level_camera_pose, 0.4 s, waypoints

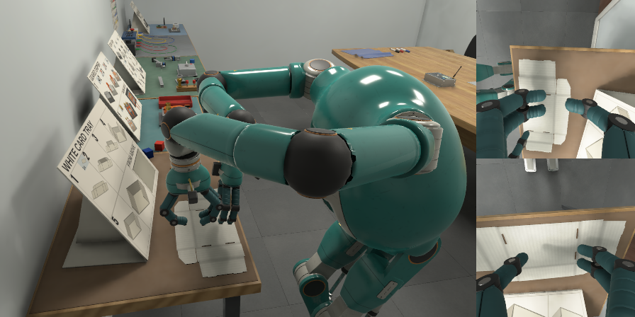R -28 565 773, -17 98 -10, 20 -7 -98, 75, tips 0 -52 146, 12 40 142, -12 40 142. L -88 509 653, 6 100 2, -98 7 -19, 25, tips 0 22 130, 12 -21 131, -12 -21 131. Base. Camera 629, 1 47 88, 100 -2 0
R493641443483598490520493402075t500500500i500500500m500500500 L478627413506600502402507481025t500500500i500500500m500500500 B500500500

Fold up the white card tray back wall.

R497637441473595485522491403045t500514489i500482489m500482489 L468628427512599503403512481025
